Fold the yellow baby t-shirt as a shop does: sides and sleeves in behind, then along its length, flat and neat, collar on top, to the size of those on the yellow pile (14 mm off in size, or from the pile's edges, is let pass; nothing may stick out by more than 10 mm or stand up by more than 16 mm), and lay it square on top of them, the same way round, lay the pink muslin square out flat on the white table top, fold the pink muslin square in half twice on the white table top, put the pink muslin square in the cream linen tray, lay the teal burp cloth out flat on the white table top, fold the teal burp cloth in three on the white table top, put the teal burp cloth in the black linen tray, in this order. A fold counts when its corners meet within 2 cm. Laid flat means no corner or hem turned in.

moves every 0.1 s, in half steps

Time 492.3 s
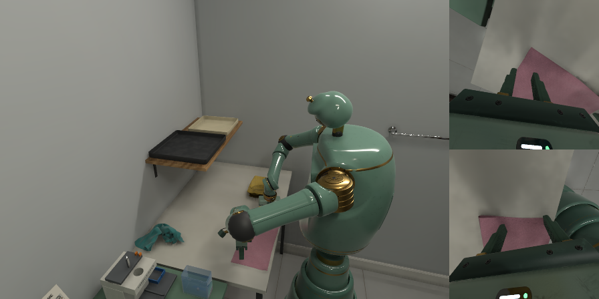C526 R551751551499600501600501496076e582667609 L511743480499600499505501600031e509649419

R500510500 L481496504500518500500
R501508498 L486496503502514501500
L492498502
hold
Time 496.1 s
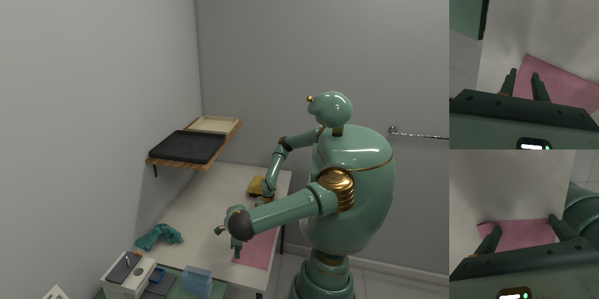C526 R548753552499600502599501484097e582668609 L507742480499600499515501599031e509648420

R500482500
R501482498500502500490
R502480494500504500500
R500478488500510500487
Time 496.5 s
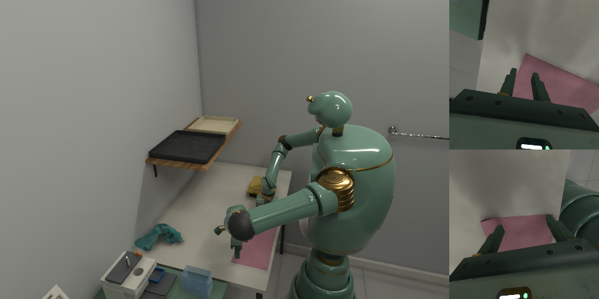C526 R548749551499600502599501483087e582667609 L507742480499600499515501599031e509648420

R501476479500516500500
R500476474499522497490
R501476469499528497500
R501476465500530500491
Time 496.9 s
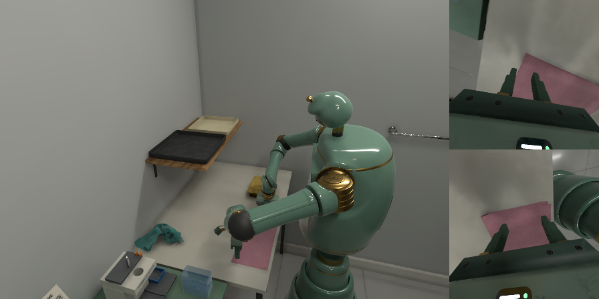C526 R549744546500600501595500467069e578666607 L507742480499600499515501599031e509648420

R501476465500530500500
R502478468498528499490
R502482475498522499500
R500486481500516500500
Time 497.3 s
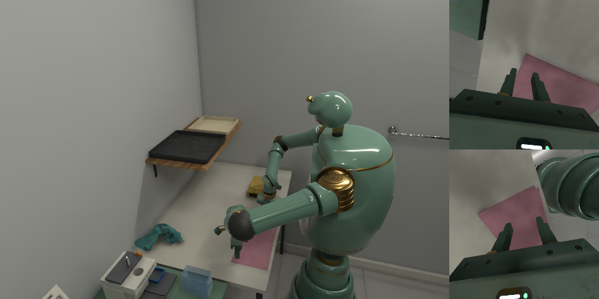C526 R549739539500600501586500449050e574666604 L507742480499600499515501599031e509648420

R500492488500510500500
hold
hold
hold
B500503500
